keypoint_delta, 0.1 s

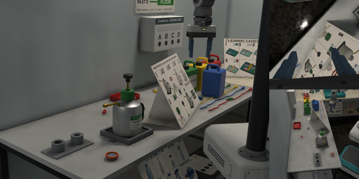R 276 224 1406, 0 100 0, -98 0 -18, 64. Base. Camera 1309, 1 26 97, 100 -2 0

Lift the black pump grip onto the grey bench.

R499500501501500501501500500 B510500502
